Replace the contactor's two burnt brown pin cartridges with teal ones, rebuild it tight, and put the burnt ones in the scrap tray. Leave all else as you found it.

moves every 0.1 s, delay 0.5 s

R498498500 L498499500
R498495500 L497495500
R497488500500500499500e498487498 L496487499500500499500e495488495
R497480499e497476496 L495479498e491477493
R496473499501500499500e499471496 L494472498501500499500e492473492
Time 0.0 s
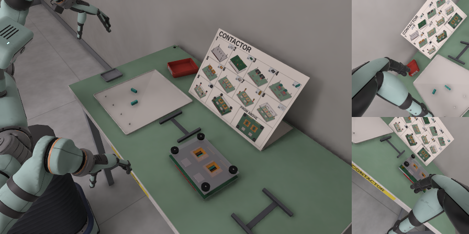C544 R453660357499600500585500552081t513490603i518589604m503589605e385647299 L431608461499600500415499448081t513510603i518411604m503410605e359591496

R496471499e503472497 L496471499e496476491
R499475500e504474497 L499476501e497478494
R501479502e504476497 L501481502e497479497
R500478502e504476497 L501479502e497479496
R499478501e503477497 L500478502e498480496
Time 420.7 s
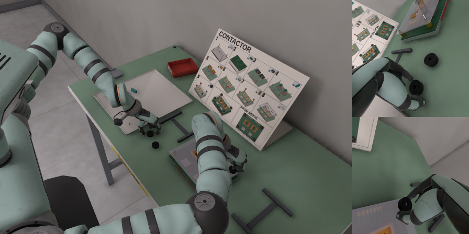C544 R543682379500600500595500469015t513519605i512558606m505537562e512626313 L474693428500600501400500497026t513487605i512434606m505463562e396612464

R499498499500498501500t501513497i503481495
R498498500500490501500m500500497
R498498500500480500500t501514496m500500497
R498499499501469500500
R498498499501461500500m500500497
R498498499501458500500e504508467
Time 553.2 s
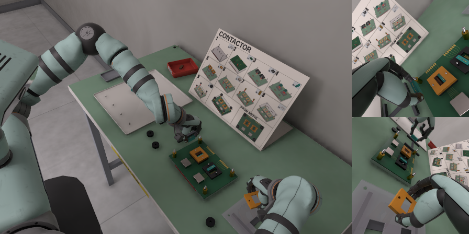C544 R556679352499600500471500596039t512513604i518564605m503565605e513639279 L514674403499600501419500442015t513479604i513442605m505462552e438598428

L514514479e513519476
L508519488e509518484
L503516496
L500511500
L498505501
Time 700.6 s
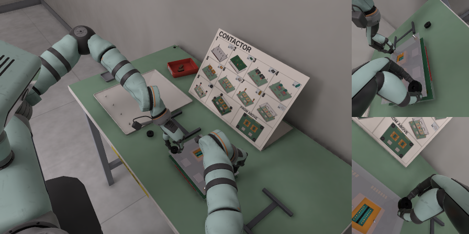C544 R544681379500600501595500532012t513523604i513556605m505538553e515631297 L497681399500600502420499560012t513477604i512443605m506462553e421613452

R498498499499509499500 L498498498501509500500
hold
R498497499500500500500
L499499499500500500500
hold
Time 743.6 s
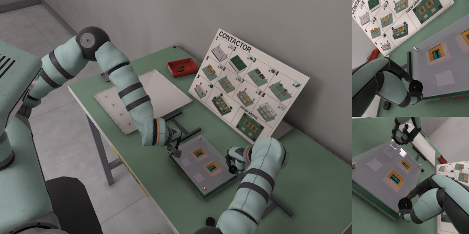C544 R544682379500600499458501591012t512523604i513558606m506537557e515639299 L497682399499600500448499414012t513478604i512444606m505463557e440593420

R499498499501542500500e500492506 L498499500499542500500e483509520
R499498499500540500500e500491517 L498499499499540500500
R499498499500539500500e500489523 L498499499499538500500e493507509
R499498500500539499500 L499498500499538500500e495527515
R499498500500540499500 L499498500500539500500e496543518
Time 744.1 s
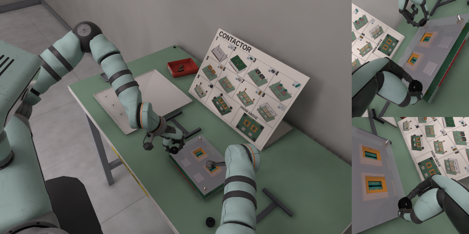C544 R544682379500600499545501589011t512523604i513557605m506538553e515627288 L497682399499600501401499487011t513477604i512444606m506463554e427602444

R499498500499541500500 L498499500500541500500e502547512
R499498500499542500500 L498499499499543500500e509544502
R499498500500536500500 L498499498499538500500e512533495
R498498499500527499500 L498499498500527500500
R498498499499516500500 L498499498500516500500
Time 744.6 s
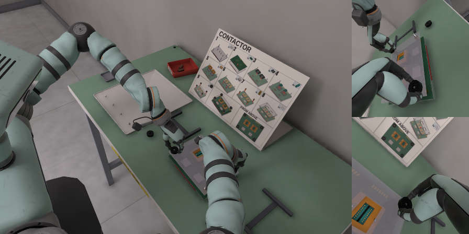C544 R544682379500600501591500541011t513524604i513557605m506538553e515623296 L497682399499600501415499552011t513477604i512444606m506463553e422607450

R498498499499506500500
R498498499
R498498499500500500500
hold
hold
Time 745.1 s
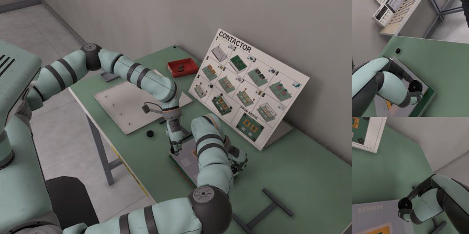C544 R543682379501600501597500474012t513523604i513556605m506538553e511618313 L497682399500600500467500595011t513477604i512444606m506463553e426625451

Rt501509498i501492498 Lt500491498i502511497
Rt500503500i500498500 Lt500497499i500503499
Rt500499500i500501500 Lt500501500i500499500
Rt500499500i500501500 Lt500501500i500499500
Rt500498500i500501500 Lt500502500i500498500
Rt500497500i500502500 Lt500502500i500498500
Rt500494500i500504500m500499502 Lt500506500i500493500m500500502
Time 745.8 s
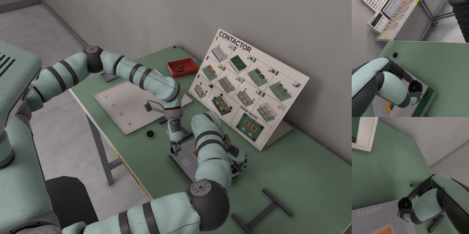C544 R543682379500600500595500469012t513523604i513556605m506538553e511618315 L497682398500600500473500596012t512478604i512444606m506463553e427626451

Ri500505500m500499505 Lt501506500m500500505
Ri500503500 Lt501503500i501496499
Rm500500505 Lm500500505
R499498499500498500500m499500505 L499498500500498500500m500500504
R499498499500489500500 L499498500500490500500m500500504
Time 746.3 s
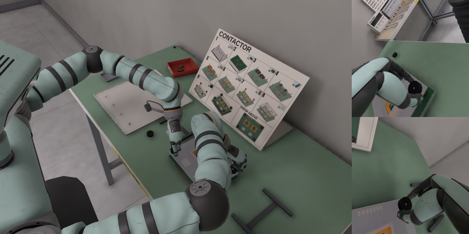C544 R543682379500600500595500469016t513520604i512560605m506538553e511618315 L496682398500600500473500596016t512481604i512441606m506463553e427626451

R499499500500479500500m500500503 L499499499500479500500i500501500
R499498499500469500500 L499499499501468500500
R499498498500461500500 L499498499501461500500e492464500
R500498498501460500500 L499498499500461499500e498455491
R500498498501462501500 L498498499500463499500e504454483
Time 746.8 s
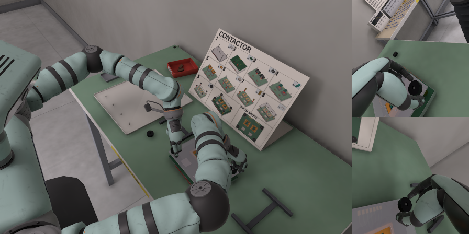C544 R543682379500600500596500473022t513516604i512563605m505537560e511618314 L497682398500600500469500595023t513485604i513436605m506463561e426626451

R499499499500463501500 L498498499500463500500e506470485
R499499499500463500500 L499499500500463501500e507487489
R500498500501462500500 L500497500500461500500
R499499500501460501500 L499498500501459499500
R499498499501458501500 L500498499501458499500
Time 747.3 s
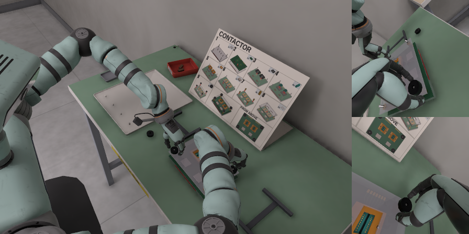C544 R543682379500600500593500536022t513515604i512564605m506537562e515622299 L497682399500600501418499557022t513485604i513437605m506463562e422611451

R500498499501457500500 L500498499501457500500
R500498500500457500500 L500498500501457500500
R499498500500458501500 L499499500501457500500e524488459
R499499501500457501500 L499499500501457500500
R498498501500457500500 L499498499501457501500
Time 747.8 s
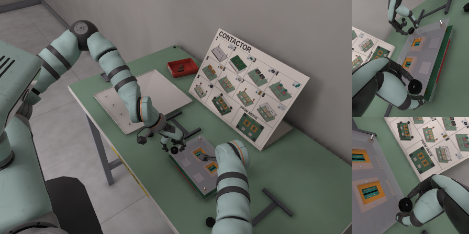C544 R544682379500600499537501593022t513515604i512564605m506537562e515629287 L497682399499600500402499479022t513485604i513437605m506463562e429600441

R497499500500463500500 L498499499501462501500
R498498500500473500500 L498498500501472500500
R498498500500483499500 L498498500500483500500
R498498500499493499500 L498498499500493501500
R498498500
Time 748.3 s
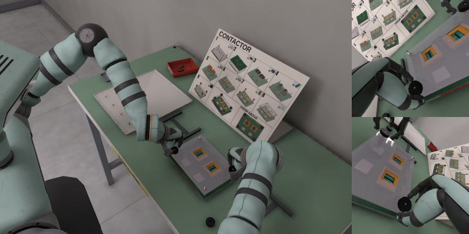C544 R544682379500600499457501590022t513515604i512564605m506537562e515637300 L497682399499600499449499414022t513485604i513437605m506463562e440594420

L498499499500500500500
L498499500
hold
Rt500505500i500495500 Lt500496500i500504500
hold
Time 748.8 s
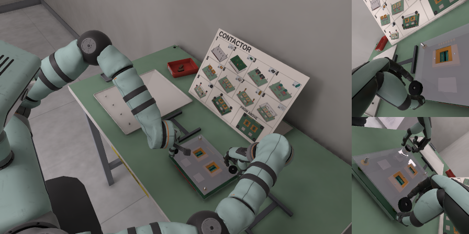C544 R544682379500600500433500575022t513515604i512564605m506537562e513638310 L497682399499600500475499403022t513485604i513437605m506463562e443593412

Ri500495500 Lt500496500
Rt500504500i500495500 Lt500497500i500503500
Ri500499500 Lt500497500i500503500
Rt500504500 Lt500497500i500503500
Rt500502500i501495499 Lt500501500i500499500
Rt501507498i502489497m500500498 Lt500496499i500504499m500500499
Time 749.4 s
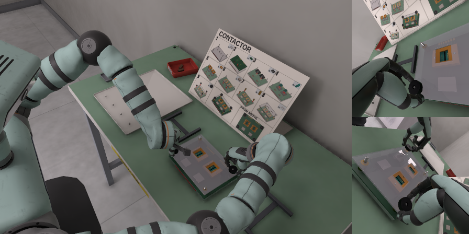C544 R544682380500600500433500575016t513520604i512560605m506537562e513638310 L497682399499600500475499403017t513481604i513440605m506463562e443593412

Rt501512497i502484496m500500497 Lt500491498i501509498m500500497
Lt501487497i502513497
R498498499500505500500m500500497 L499499500500505500500m500500497
R498498499500515500500m500500497 L499499500500515500500t501488497i501512497m500500497
R499498499500526500500t501512497 L499498500500526500500
R499498499500536500500m500500497 L499498500500535500500t501488497m500500497
R499498499500541499500 L498499500500541500500
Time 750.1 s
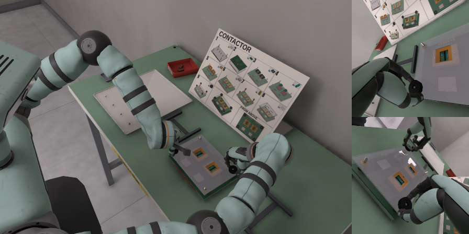C544 R544682380500600500434500575012t513522604i513558605m506537561e513638310 L497682399499600500475499403014t513479604i513442605m506463561e443593413

R498498499501542499500 L498499500499542499500
R498498499501543500500m500500498 L499499500499542499500i502512497m500500498
R498498500501543500500 L499499500499543500500
R499498500501543500500 L499498500499543500500
R499498499501543500500t503512497m500501499 L499498500499542500500t499489497m500499498
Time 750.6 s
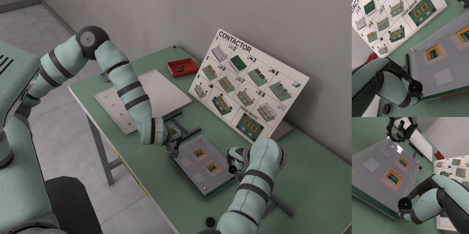C544 R544682380500600499465501594012t512522604i513556605m506537557e515638298 L497682399498600500442499419012t514478604i513443605m506463557e440594422

R499498499501542500500e500494506 L498499500499541500500e486505515
R499498499501539499500e500492519 L498499500499539500500e491502508
R499498499500538499500 L500499500499538500500e494516512
R498498500499539499500 L500499501499538500500e496537517
R499498500499541500500 L499499501499539500500
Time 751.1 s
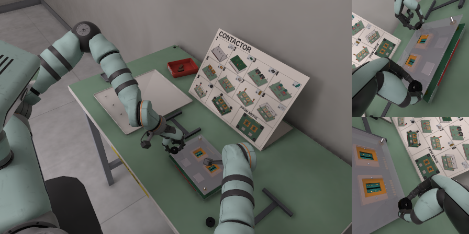C544 R544682379500600499544501590011t512523604i513556605m506537554e515628288 L497682399499600501401499487012t514477604i512443605m506463554e428601443

R499498500500542500500 L499499500499542500500
R499498500500540499500 L499499499499541500500
R499498500499531499500 L499499499498532500500
R498498499499521500500 L499499499499521501500
R498498499500511500500 L499498499500511501500
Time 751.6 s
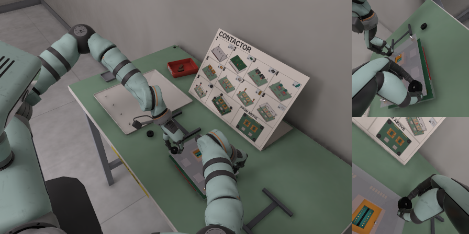C544 R544682379500600500594500534012t513523604i513556605m506538553e515623298 L497682399500600502419499559012t514477604i513443605m506462552e422609451

hold
Rt502511497i502490497m500500499
Rt501506499i501494499
Rt501505499i500496499m500500501
R499498500i500495499 Lt498490497i502513496
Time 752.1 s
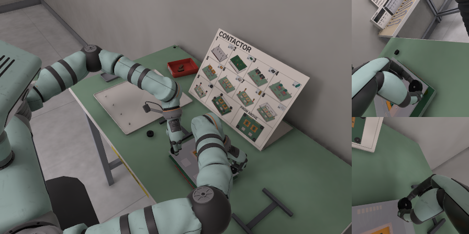C544 R543682379500600501596500472012t513522604i513556605m506538553e512620313 L497682399501600501470500595012t514477604i513443605m506462552e426626451

L499499499
R499499499 L499499498
hold
L499498499
hold
Rm500499501 Li502511497
Rt501502500i501498500 Lt500495499i501505499
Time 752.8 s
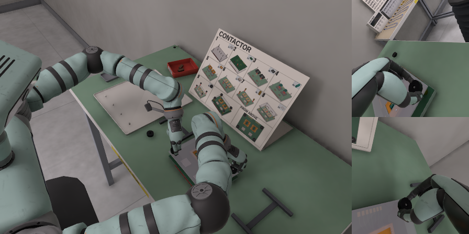C544 R543682379500600501595500469013t513522604i512557605m506538554e511619314 L497682399500600500473500596012t513477604i513444605m506462552e427627451

Rt500499500i500501500m500501500 Lt500501500i499500500
Rm500501499 Li500499500
Rt500498500i500502500 Lt500501500i500498500
Rt500498500i500502500 Lt500502500
Rt500497500i500503500 Lt500503500i500497500
Rt500495500i500505500m500499504 Lt500503500
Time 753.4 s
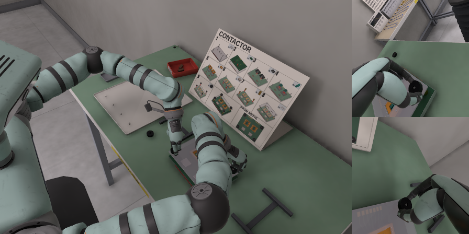C544 R543682379500600501595500469013t513522604i513557605m506537554e511620314 L497682398500600500473500596013t513478604i513444605m506462552e427627451

Ri500504500m500499506 Lt500503500i500497500m500501503
Rm500499506 Li500497500m500501505
Rm500500505 Lt500502500
R499498499500494500500 L499499500500494500500m499500505
R499498499500484500500 L499499500500484500500m499500505e494491505
R499498499500474500500e506505479 L499498499500473500500e490482506
R499499499500464500500 L499498499501463500500m500500503e490471503
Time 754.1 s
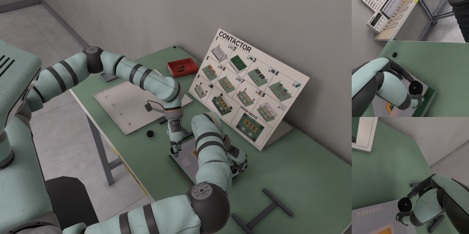C544 R543682379500600501595500469022t512515605i513564606m506537559e511620314 L497682398500600500473500596020t513483604i513438605m506463555e427627450

R499498498500460500500 L498498499501460499500e494461496
R499498498500461500500 L498499498500462499500e501457487
R500498499501463500500 L498498499500464500500
R500499499501464500500 L498499499500465500500e507478486
R499499499500464501500 L499499499500464500500
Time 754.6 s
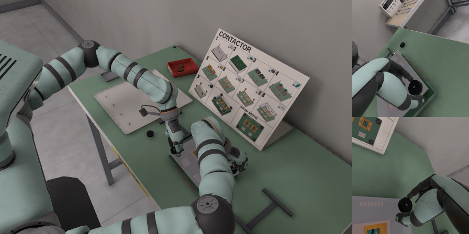C544 R544682380500600500600500499023t512515605i513564606m506537562e513621308 L497682399499600501444499583022t512484604i513437605m505463561e424622452

R499499500500462501500 L500498500500461499500
R499499500501459500500 L500498500500458499500
R500498499501458500500 L500498500500457500500e521491474
R500497499500458501500 L500498499501457500500
R500498499500457501500 L500498499502457500500
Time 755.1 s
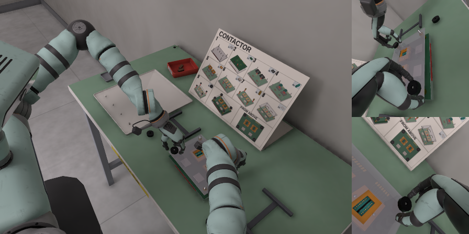C544 R544682379500600499575500566023t512515605i513564606m506537562e515625292 L496682398499600501404499527022t512484604i513437605m505463562e424602447

R499498500501457501500 L499497500501457500500
R498499500500457500500 L498498500501457501500
R498498501500458500500 L498498500501458501500
R498498501500467500500 L498499499501466501500
R497498501500477499500 L498499499501476501500
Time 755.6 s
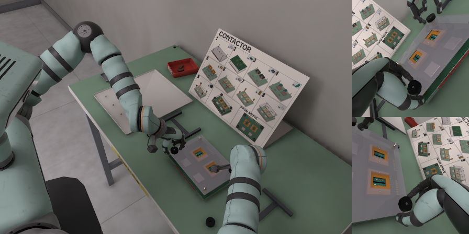C544 R544682379500600498507502600023t512515605i513564606m506537562e516632288 L497682399499600499414499450022t512484604i513437605m505463562e432598436

R497499500499487499500 L498498499500487500500
L498498500500496500500
hold
hold
hold
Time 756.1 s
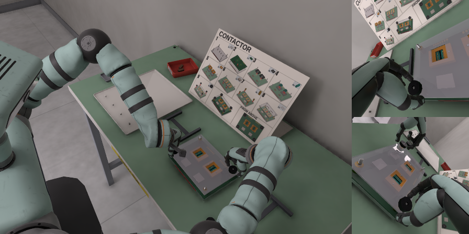C544 R544682379500600500439500579023t512515605i513564606m506537562e514639305 L497682399499600499468499405022t512484604i513437605m505463562e442593415

hold
hold
L498499501
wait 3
Rt500506500i500494500 Lt500496500i500504500
hold
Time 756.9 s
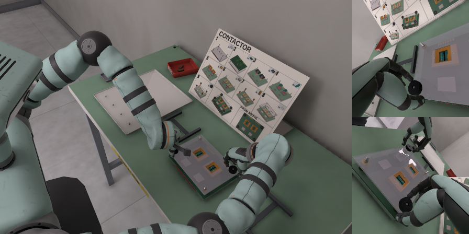C544 R544682379500600500433501575023t512515605i513564606m506537562e513638309 L497682399499600500475499403022t512484604i513437605m505463562e443593412

Ri500494500 Li500504500
Rt500505500i500499500 Lt500497500i500504500
Rt500504500 Lt500497500
Rt500502500 Li500504500
Rt501504499i501492499 Lt500499500i500502500
Rt501507498i502488497m500500497 Lt501494499i501507499m500500498
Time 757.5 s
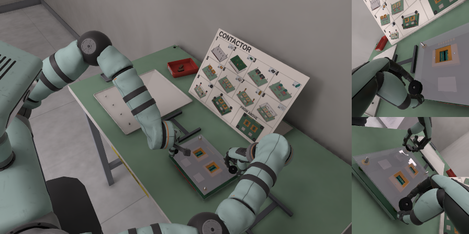C544 R544682379500600499433501575016t512520605i513560606m506537562e513638309 L497682399499600500475499403018t513481604i513440605m505463562e443593413

Rt500505499i501490498 Lt501488497i502512496m500500497
Rt500506498 Lt501487497i502514496
R499498499500504500500m500500497 L499499499500504500500t501486497i501514496m500500497
R499498499500512500500 L499499499500512500500
R499498499500522500500t501508499i501490498m500500497 L499498500500522500500i502514496m500500497
R499498499500531500500t501509498i501488497m500500497 L499499500500531500500
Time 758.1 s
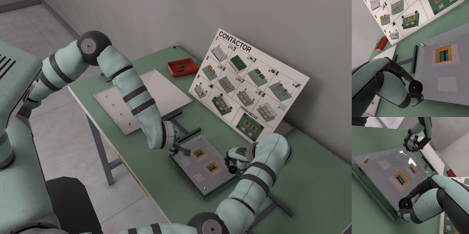C544 R544682379500600499433501575013t513522604i513558605m506537560e513638309 L496682399499600500475499403014t513479604i513443605m505463561e443593413

R499498499500536500500t502511498i502487497 L499499500500536500500
R499498499501538500500t502511497i502485496m500500498 L498499500499537500500m500500498
R499498499501539499500t502513496i502484495m500501498 L498499500499537499500
R499498499501538499500t502513496i502483495 L498499500499538499500
R499498499501538500500 L499499500499538500500m500500498e480513532
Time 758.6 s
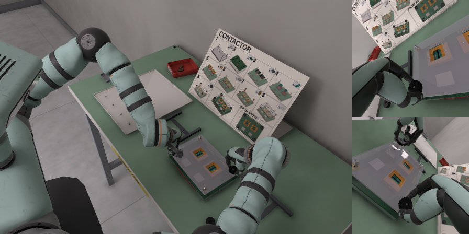C544 R544682379500600499460501591012t512523604i513558606m506537556e515638299 L497682399499600500446499416012t513478604i513443605m505463557e440594420

R499498499501538500500 L499499500500538500500
R499498499501538500500 L499499500500538500500
R499498499500538500500 L499499500499537500500
R499498500500537500500 L499499500499537500500
R499498500500537499500 L499499500499537500500e494511510
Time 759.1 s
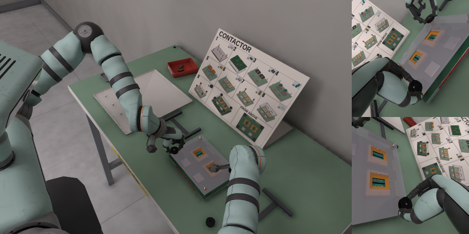C544 R544682379500600499524501597011t513524604i513557605m506538553e515633288 L497682399499600500406499466012t514477604i513443605m505463555e432599437

R499498499500537499500t501510498i500489497 L499498500499536500500e494529516
R499498500500537500500t501509498i500490497 L499499500499536500500e497543517
R499498500500538500500t501506499i500493499 L499499500499538500500e502546511
R499498499500538500500 L499499499499538500500e508541503
R499498499500534499500t501509498i501492498 L498499499499535500500e512531496
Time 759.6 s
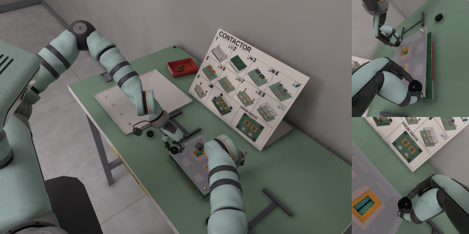C544 R544682379499600500582501557012t513523604i514556605m506538553e515625291 L497682399499600502407499537011t514477604i513443605m505463553e424602447

R499498500499526499500t501511497i501491497 L498499499499527500500
R499498500499517500500t501510498i501492498 L499499498500517500500
R498498499500508500500t502509498i501494499 L499499499500508500500t499489497i502515496m500499499
Rt502508499i500495499
Rm500499501
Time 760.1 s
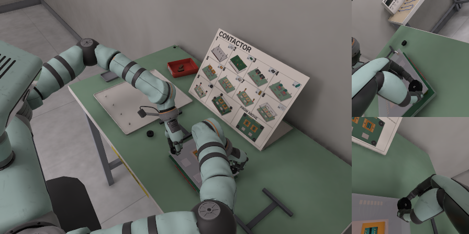C544 R544682379500600501599500490013t513522605i513556606m506538553e514622306 L497682399501600501453500588011t514477604i513443605m505463553e423621453

Rt502507498i500494498
Rt501504499i501496499 Lt499493498i501509498
Rt500501500i501499500m500501499 Lt500499500i500501500
Rt500499500i501501500m500501499 Lt500501500i500499500
Rt500499500i500502500 Lt500501500i500499500
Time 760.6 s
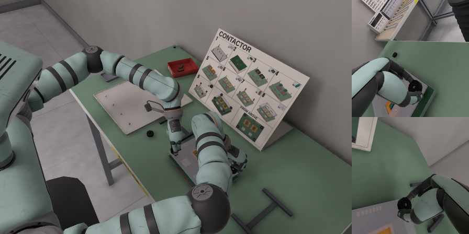C544 R543682379500600500595500469013t513522605i513556606m506538553e512620314 L497682399501600500473500596012t513477604i513444605m505462552e427627451

Rt500498500i500502500 Lt500502500i500498500
Rt500497500i500503500 L499498499t500503500i500498500
Rt500494500i500506500m500499503 Lt500506500i501495500m500501503
Rt500495500m500499506 Li500496500m500501506
Rt500497500i499503500m500498506 Lm500501507
Rm499499506 Lm500501506
R499499500500497500500 L499499499500496500500m500500504
R499499500500487500500i500499500 L499499499500487500500t499500500
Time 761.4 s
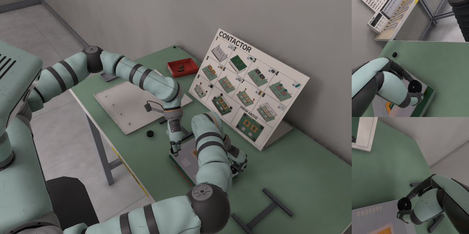C544 R543682379500600500595500469018t512519605i513560606m506538553e512620314 L497682399501600500473500596017t513481604i513440605m505462552e427627451

R499498499500477500500m500501501 L499499500500477500500
R499498498500467500500e507506471 L499499499501467500500m500500501e490475504
R499498498500461500500e506508467 L499499499501461500500e494461497
R499498498501461500500m500500501e505511468 L499498499500461500500e499455489
R501499499501462500500e503511471 L498499499500462500500e505456481
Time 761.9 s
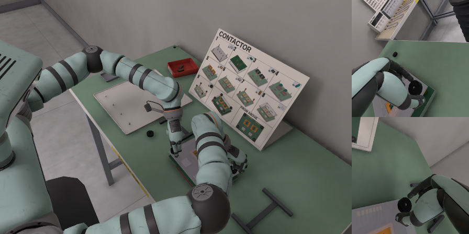C544 R543682379500600500596500471023t512515605i512564606m505536561e512620314 L497682399501600500471500596022t513485604i513437605m505464561e426626451

R501500500500463500500 L498499499500463500500e506473485
R500498500500464501500 L499498499500465500500
R499498500501463501500 L500498500500463500500
R499498500501460501500 L500498500500459499500
R499498499500458500500 L499498499500457499500
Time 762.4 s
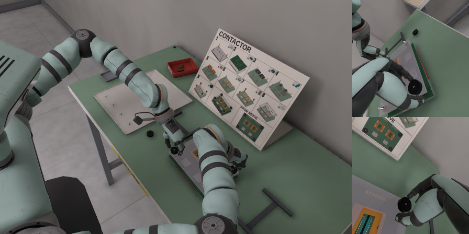C544 R543682379500600500595500531023t512515605i513564606m505537562e515623298 L497682399500600501421499561022t512485604i513436605m505464562e422609451

R499498499501458500500 L500498499501457500500
R499498499501458501500 L500498499501457500500e525486461
R499499499500457501500 L499498499501457500500
R499499500500457500500 L498498500501457501500
R499498501500457500500 L498498500501457501500
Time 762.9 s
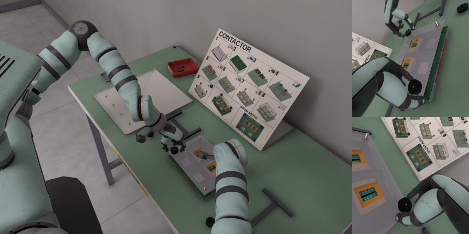C544 R544682379500600499550501587023t512515605i513564606m505536562e515628288 L497682399499600500400499493022t512485604i513436605m505464562e427601444

R498499501500464500500 L499498500501463500500
R497498501500474500500 L499499499500473500500
R497498500499484499500 L498499499500484501500
hold
R498498500499499499500
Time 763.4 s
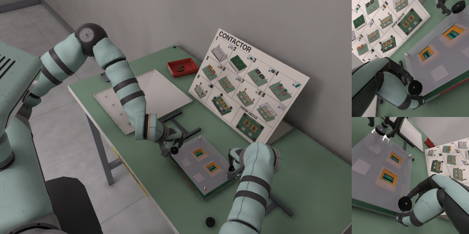C544 R544682379500600500471501596023t512515605i513564606m505536562e515637295 L497682399499600499437499423022t512485604i513436605m505464562e438594424

hold
R498498500t500501500i500498500 Li500501500
Rt500506500i500494500 Lt500495500i500505500
Ri500494500
Rt500505500i500494500 Lt500495500i500505500
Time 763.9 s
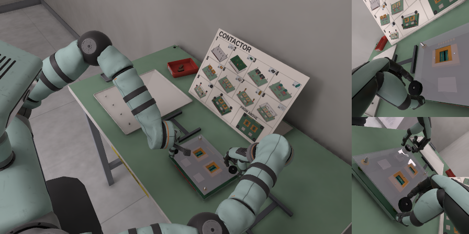C544 R544682379500600500433500575023t512515605i513564606m505536562e513638309 L497682399499600500475499403022t512485604i513436605m505464562e443593413

Rt500505500i500498500 Lt500496500i500505500
R498498499t500505500 Lt500496500i500505500
Rt500501499i500496499 Lt500498499i500504499
Rt501506498i501489497m500500499 Lt501492498i501509497m500500498
Rt501511497i502484496m500500497 Lt501487497i502514496m500500497
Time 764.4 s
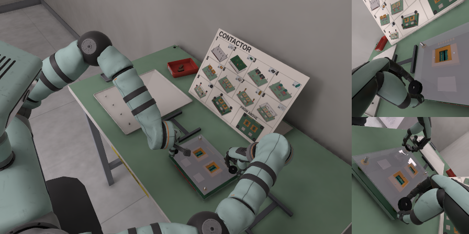C544 R544682380500600500433501575016t512519605i513560606m505536562e513638309 L497682399499600500475499403017t512481604i513440605m505464562e443593413

Rt502515496i503482495 Lt501486496i502514496
Rm500500497 Lt501485496i502514496m500500497
R498498499500505500500m500500497 L499498499500505500500i502514496
R498498499500514500500t501514496 L499498500500514500500t502488497i502512497m500500497
R499498498500524500500m500500497 L499498500500524499500t501493499i501508499
R499498498500532500500 L498498500500532499500t500494499i501506499m500500497
